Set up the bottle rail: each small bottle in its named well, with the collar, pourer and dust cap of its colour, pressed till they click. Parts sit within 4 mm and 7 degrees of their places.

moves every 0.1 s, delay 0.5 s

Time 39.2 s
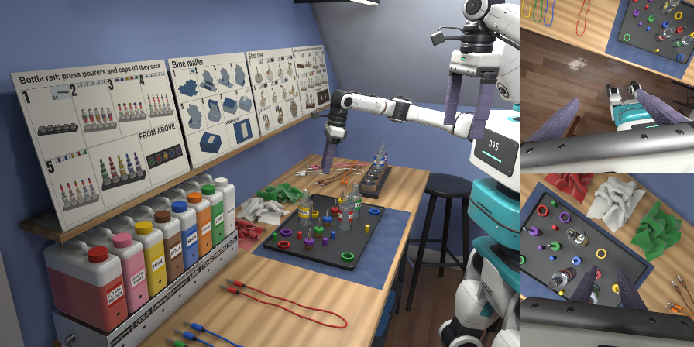C519 R555621594483599499495501600044e630570630 L617553478500600500502500600128e650521420

R492513490500496501500
R497509498
R498504500
R499501500
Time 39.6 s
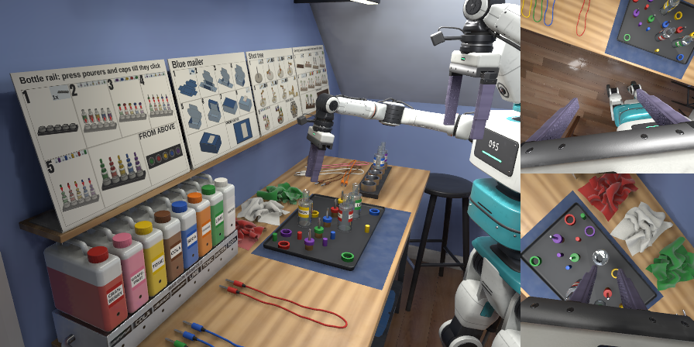C519 R542623576484599495474501596044e618570612 L617553478500600500502500600128e650521420

hold
hold
hold
R500505500
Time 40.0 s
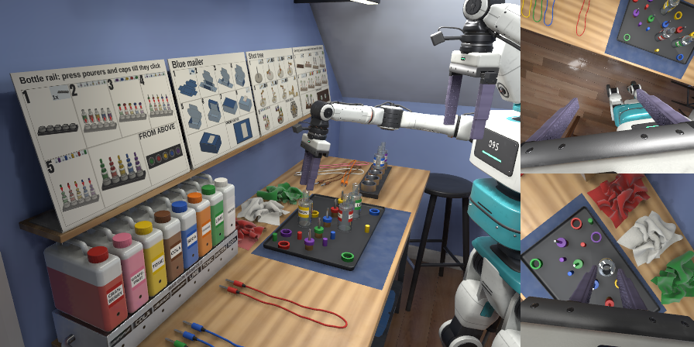C519 R539627574483598494470500595044e617572609 L617553478500600500502500600128e650521420

R499511500e499502500
R499517500e500504501
R499519500
R500518500
R500513500
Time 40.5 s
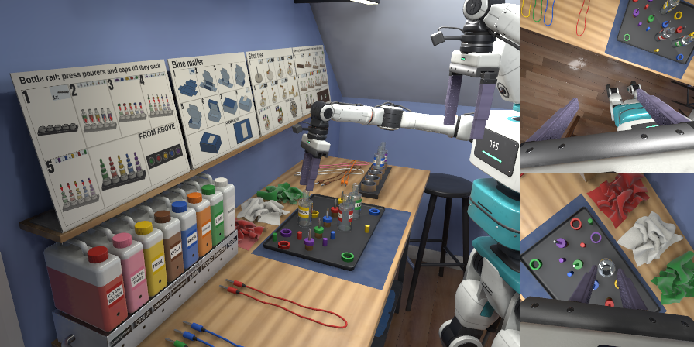C519 R539628573483598494470500595044e617573609 L617553478500600500502500600128e650521420

R500507500
hold
hold
R500500500500500500469
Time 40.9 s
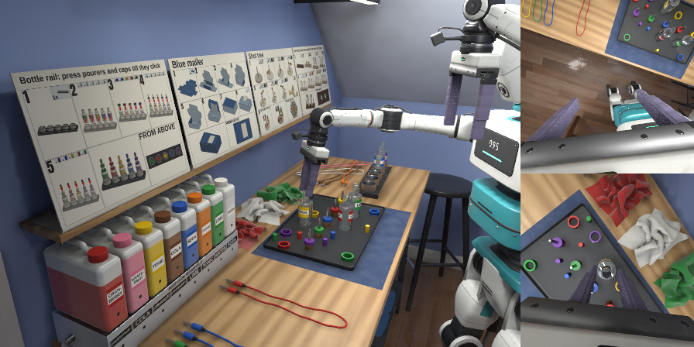C519 R539636573483598494470500595044e617576610 L617553478500600500502500600128e650521420

hold
hold
hold
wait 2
R500499500
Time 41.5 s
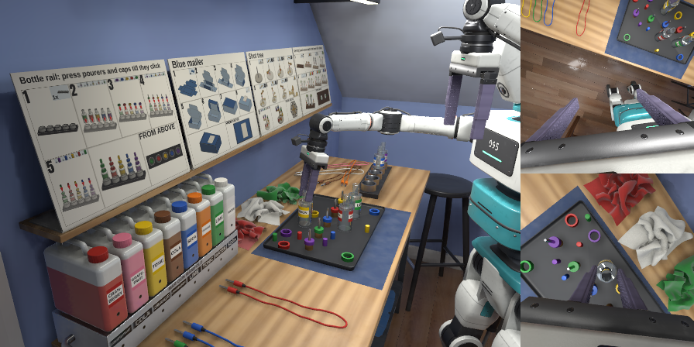C519 R539637574483598494470500595044e617576610 L617553478500600500502500600128e650521420

R500493500
R500485500
R500475499
R500468499
R500473500
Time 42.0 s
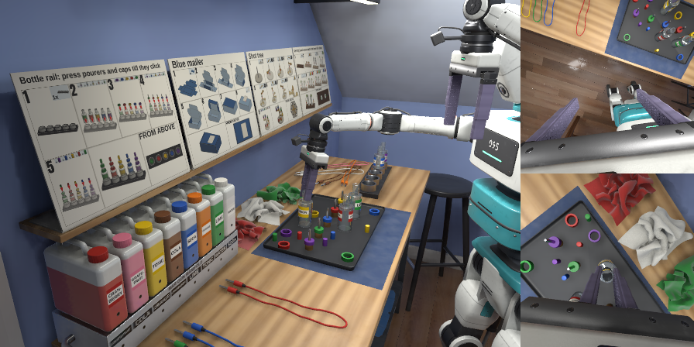C519 R539637573483598494470500595025e617576610 L617553478500600500502500600128e650521420

R500483500
R500492500
R499496500
hold
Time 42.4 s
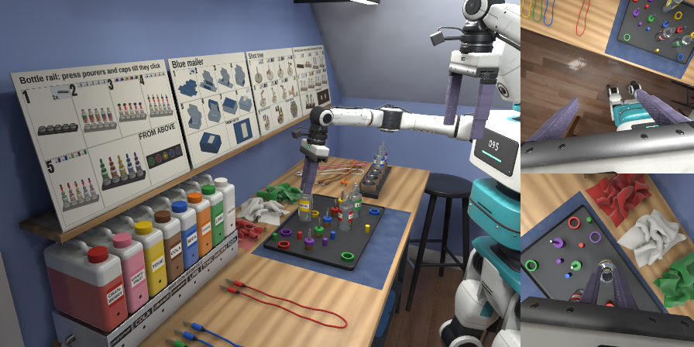C519 R539627573483598494470500595025e617572609 L617553478500600500502500600128e650521420

hold
hold
R503493503500501500500
R507486508500503500500
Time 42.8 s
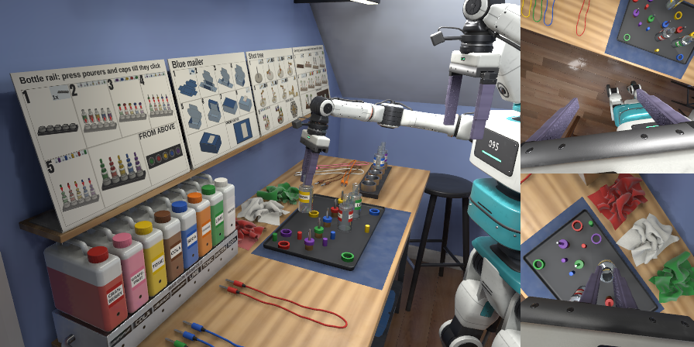C519 R539623573483598494470500595025e617570608 L617553478500600500502500600128e650521420

R516485519500506500500e511492523
R526489530500510500500e518496536
R532492538500512500500e526499543
R535495541500513499500e530500542
R536497542499514499500
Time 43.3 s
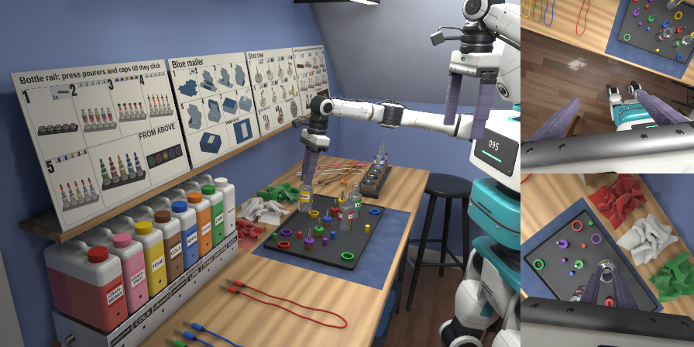C519 R540620575483598495472500596025e618569610 L616553478500600500502500600128e650521420

R537498542500514499500
R537499542500514499500
R536499542500514499500
R535498543500514499500
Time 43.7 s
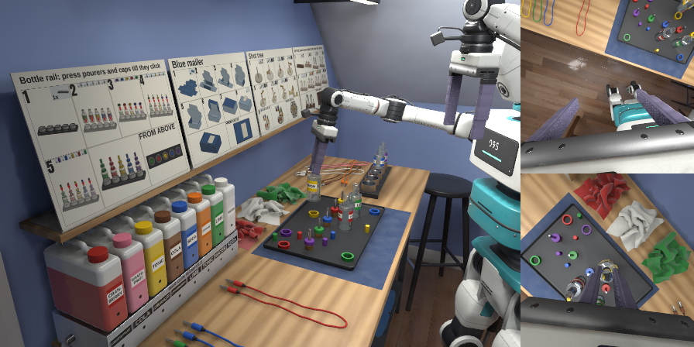C519 R551616588481598498487500599025e628568628 L617553478500600500502500600128e650521420

R535497543500514499500
R536497543500514499500
R536498542500513499500
R536497541500513499500
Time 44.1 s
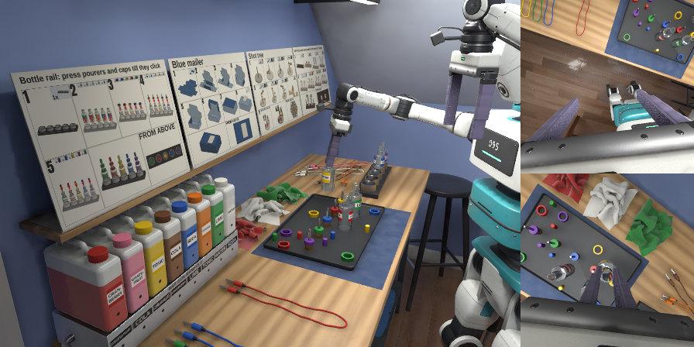C519 R567615607481598501509500600025e644570643 L617553478500600500502500600128e650521420

R536497541500514500500
R536497541500514500500
R535497541500514499500
R535498542500514499500
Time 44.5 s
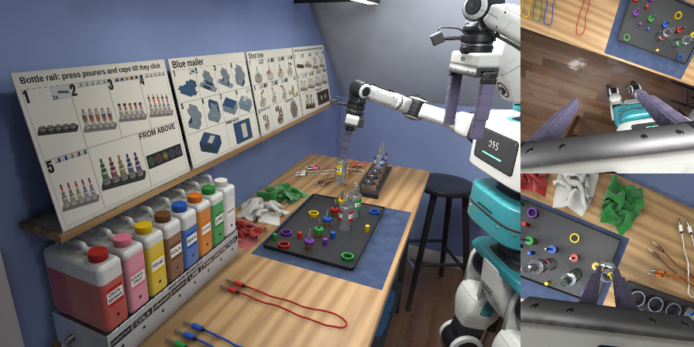C519 R585614629483598506532500595025e662572652 L617553478500600500502500600128e650521420

R537499542500514499500
R537498541500513500500
R535497541501513500500
R535499542501514499500e525508498 Le501500500
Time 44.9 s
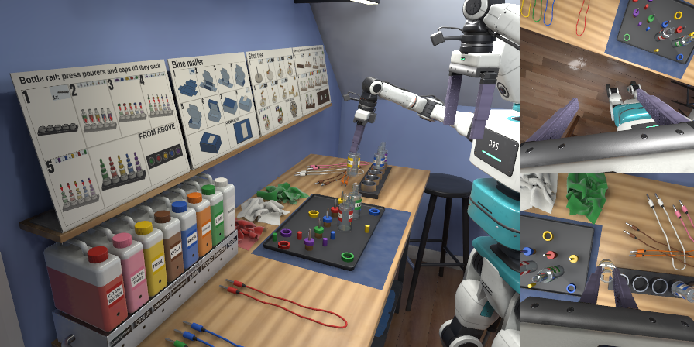C519 R599613645484598508549501587025e679574657 L617553478500600500502500600128e650521420

R534503541500514499500
R531511536500512500500
R528519530501510500500
R517520518501507500500
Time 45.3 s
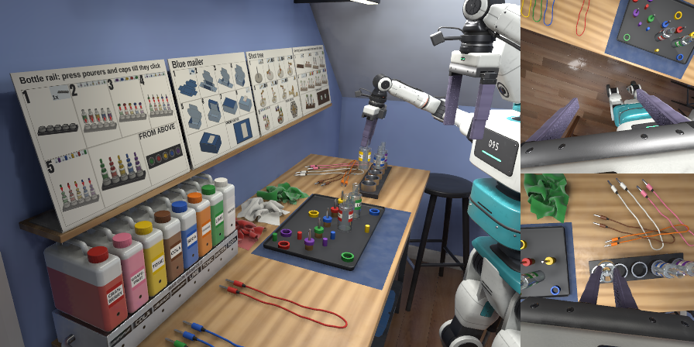C519 R617612666487598512568501573025e694576657 L617553478500600500502500600128e650521420

R506516507
R500509502
R500503500500500500500
R500500500
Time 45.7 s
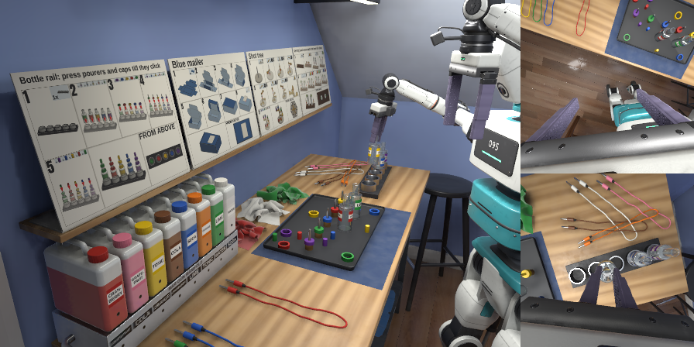C519 R631617682489598514581500559025e705579656 L617553478500600500502500600128e650521420

hold
hold
R500506500
R499512500
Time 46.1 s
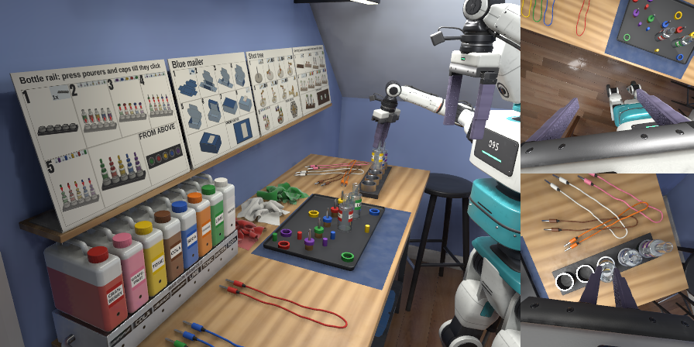C519 R632622684490598515582500557025e707579655 L617553478500600500502500600128e650521420

R500517500
R500518500
R500517499
R500514499e502504499
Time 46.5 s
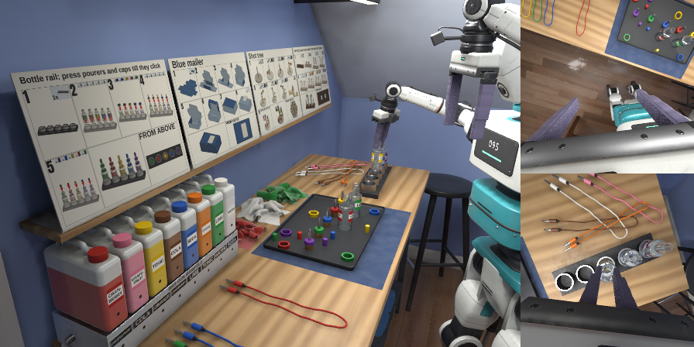C519 R632623684490598515582500557025e708579655 L617553478500600500502500600128e650521420

R500508500
hold
hold
R500501500500500500519
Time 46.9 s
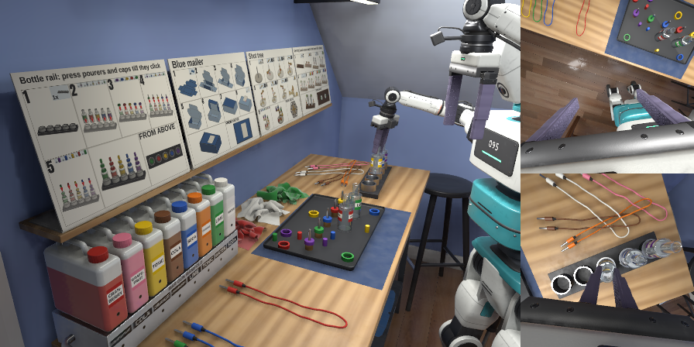C519 R632631684490598515582500557025e710579655 L617553478500600500502500600128e650521420

hold
hold
hold
hold
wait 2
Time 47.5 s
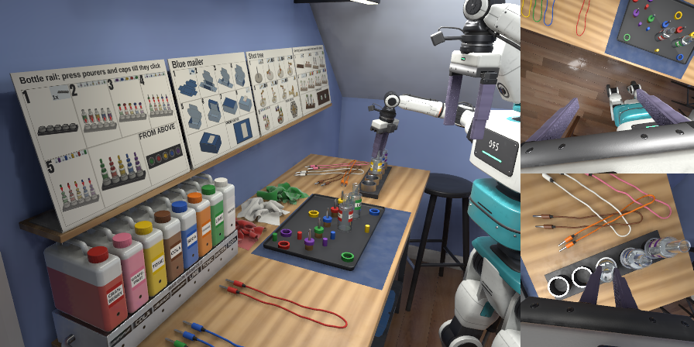C519 R632633684490598515582500557025e710580654 L617553478500600500502500600128e650521420

hold
R500492500
R499483499
R496474493500498500500
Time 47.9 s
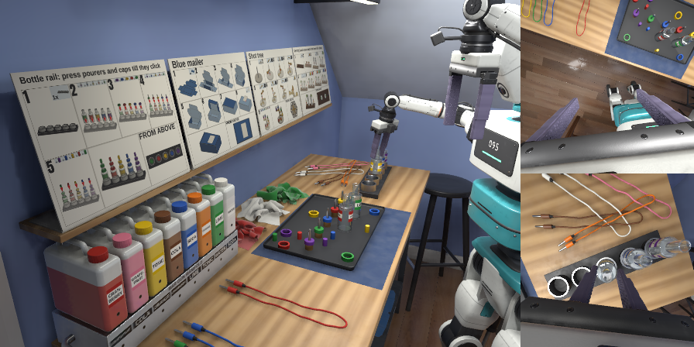C519 R632633684490598514582500557044e710580654 L617553478500600500502500600128e650521420

R492469484500495500500
R485477470500492500500
R479490458500489500500
R476498453500488500500
R475501453499488500500
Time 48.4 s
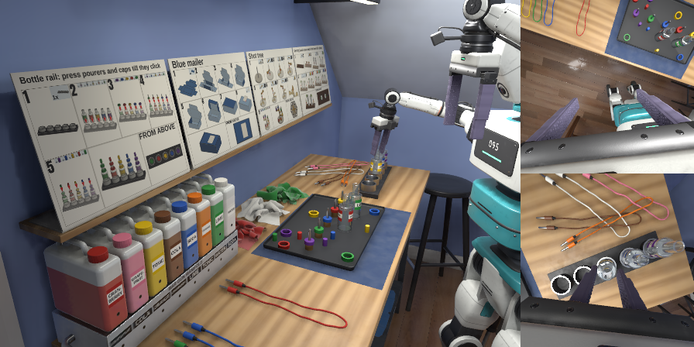C519 R631625682489598514581500559044e708580655 L617553478500600500502500600128e650521420

R475501453499487499500
R475499453500487500500
R476499453500488500500
R477499452499488500500
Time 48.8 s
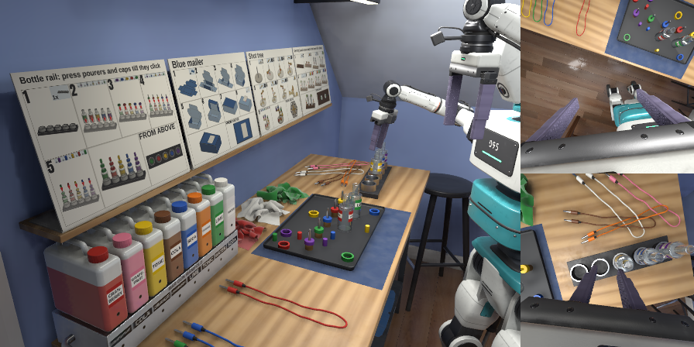C519 R621620663487598513570500571044e702578656 L617553478500600500502500600128e650521420

R476500452499487500500
R475500453499487500500
R476501453499487500500e464493494
R477501453499488501500e464490492
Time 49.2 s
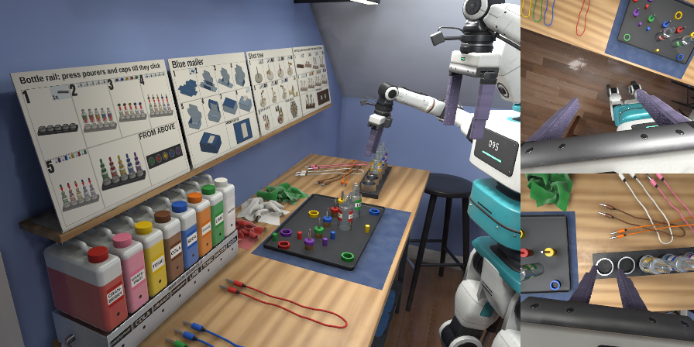C519 R612620645486598511557499582044e690576657 L617553478500600500502500600128e650521420

R476500453500488501500
R476501452500487500500
R476500452499487500500
R476499453499487501500
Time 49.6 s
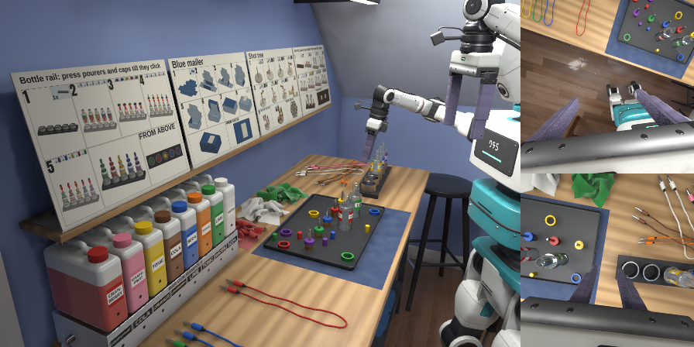C519 R601620623484599507540500592044e674574656 L617553478500600500502500600128e650521420

R477500453499487501500
R478501453500488500500e464493476
R478501455500488500500
R478501456499488501500
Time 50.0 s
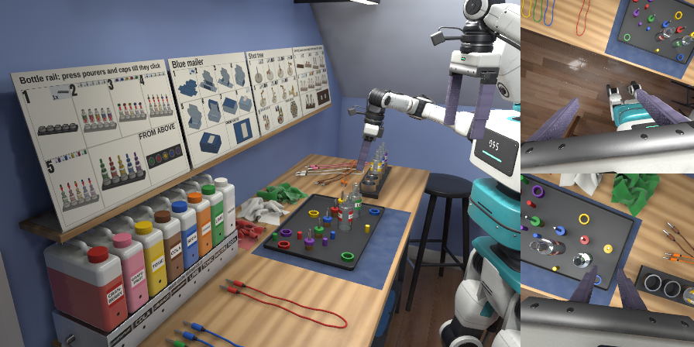C519 R591620602483599504521500598044e655571650 L617553478500600500502500600128e650521420

R479506458499489501500
R482511463500490501500
R488513476500493501500
R494513489
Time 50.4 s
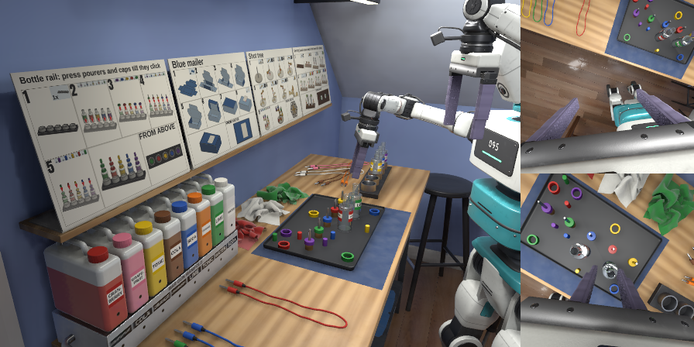C519 R581621581483599501502499600044e639568638 L617553478500600500502500600128e650521420

R498509497499499500500
hold
R500501500
hold
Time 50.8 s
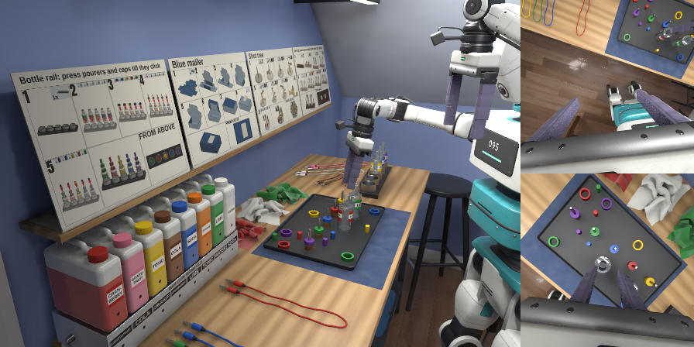C519 R573625565483598498487500599044e628569627 L617553478500600500502500600128e650521420

R500500500
hold
R500501500
R500505500
R500511500
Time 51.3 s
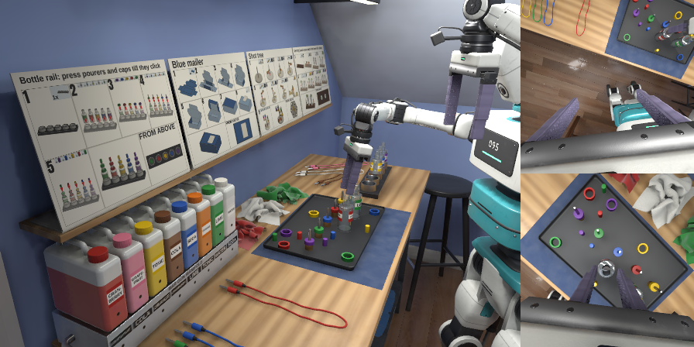C519 R573627565483598497487500599044e628571627 L617553478500600500502500600128e650521420

R500517500
R500519500
R501517500e500503500
R500512499
R500506499
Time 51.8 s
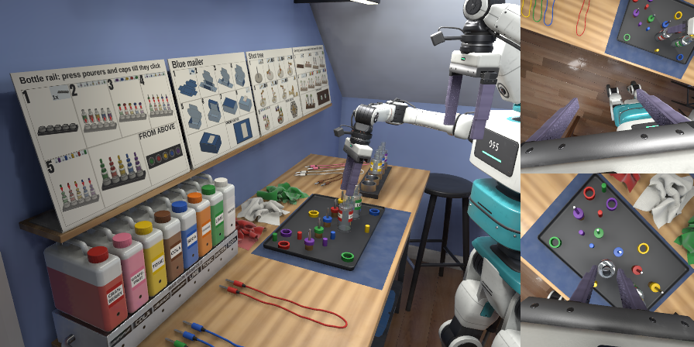C519 R573630565483599497487500599044e628572627 L617553478500600500502500600128e650521420

hold
hold
R500500501500500500469
hold
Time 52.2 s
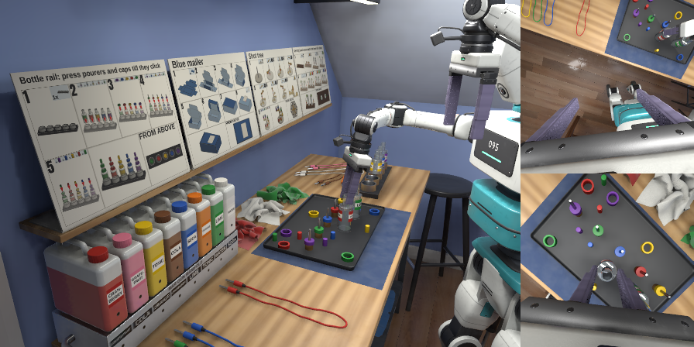C519 R573637565483598497487500599044e628574628 L617553478500600500502500600128e650521420

hold
hold
hold
hold
R500498500
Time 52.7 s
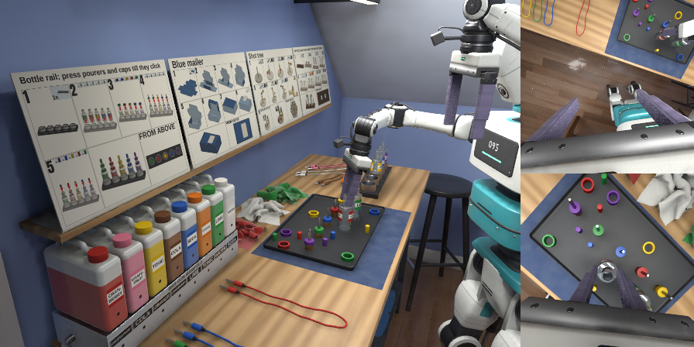C519 R573637565483598497487500599033e628574628 L617553478500600500502500600128e650521420

R500492499
R499484499
R500472499
R501461499
R500453500
R500450500
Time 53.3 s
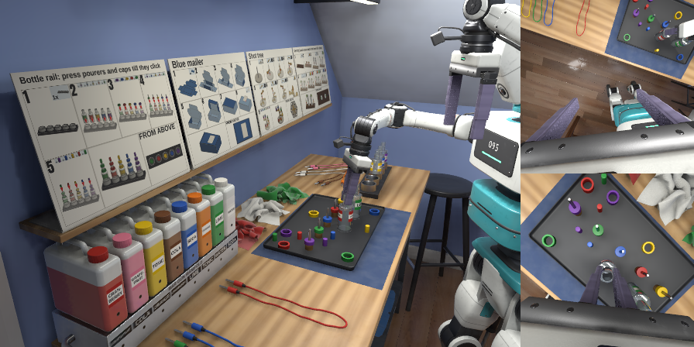C519 R573637565483599497487500599024e628574628 L617553478500600500502500600128e650521420

R499452500e499477493
R499458500e500477493
R500469500
R500481500
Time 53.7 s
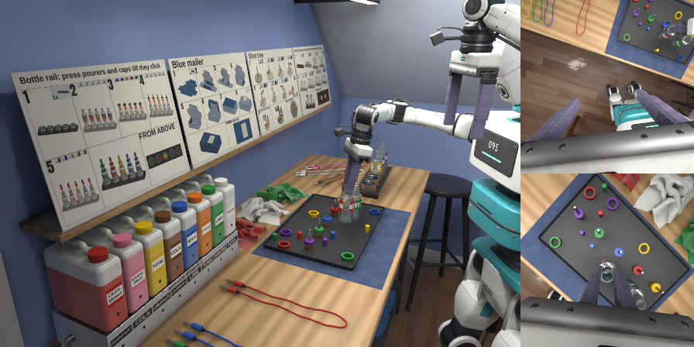C519 R573623564483598497487500599024e627567626 L617553478500600500502500600128e650521420

R499491501
R500497500
R500499500
hold
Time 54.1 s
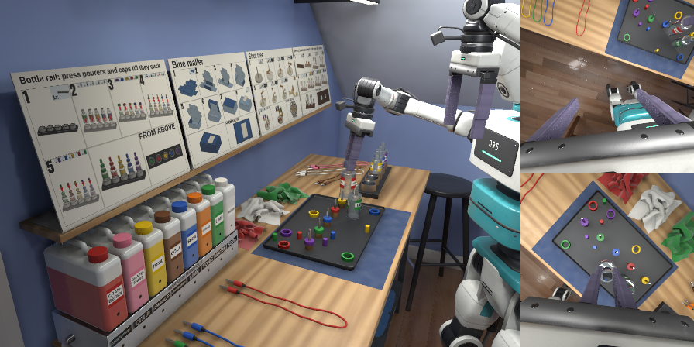C519 R573603564483599497487501599024e627559623 L617553478500600500502500600128e650521420

hold
hold
R502494504
R505489510
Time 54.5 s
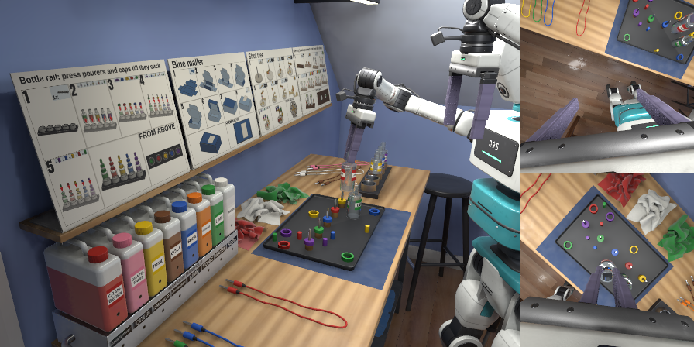C519 R573600564483598497487500599024e627558623 L617553478500600500502500600128e650521420

R512490522500499500500
R518496534
R522503544500499500500
R523509548
R523510546500499500500
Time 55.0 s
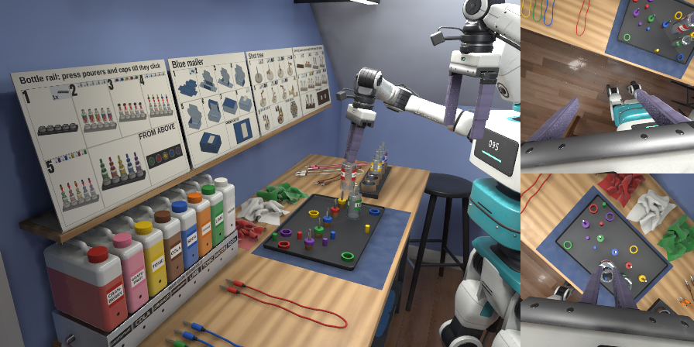C519 R573598566483598497487500599024e628557624 L617553478500600500502500600128e650521420

R524509545501498499500e538510529
R524508545
R524508545500499499500
R524509545500499500500
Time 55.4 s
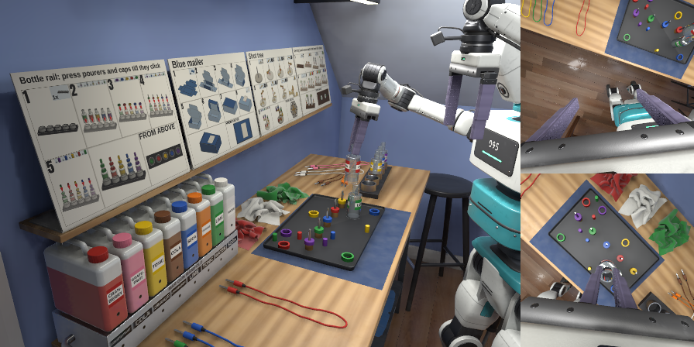C519 R581597582482598497485500599024e640561638 L617553478500600500502500600128e650521420

R523509545500499500500
R523508545
R524508545501499499500
R523508545501498500500
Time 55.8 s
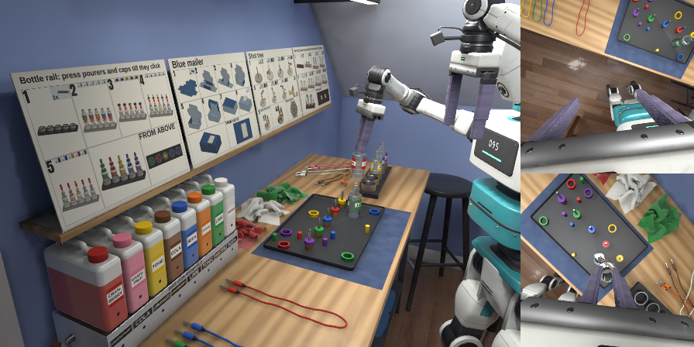C519 R592602602482598497483500599024e658567650 L617553478500600500502500600128e650521420

R522508546
R522508546500499499500
R522508546
R523509545501499500500
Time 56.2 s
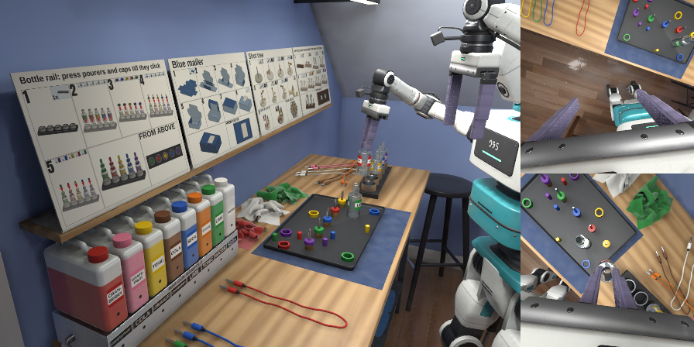C519 R604606625483598496481500598024e676572656 L617553478500600500502500600128e650521420

R523511544e527508498
R520516540501499500500e522509497 Le500501502
R515521532
R509520519
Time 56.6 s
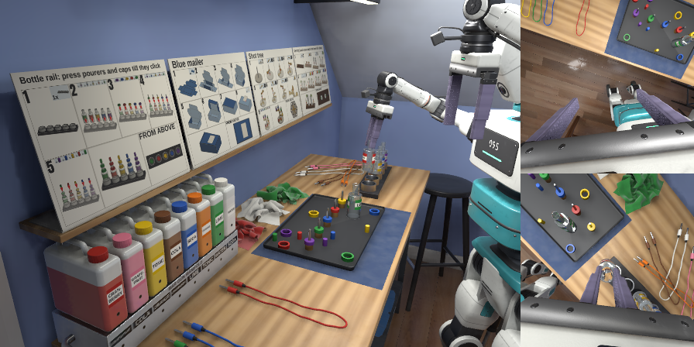C519 R613610646483598495479501598024e692576657 L617553478500600500502500600128e650521420

R505516509
R502509503
R500503500
hold
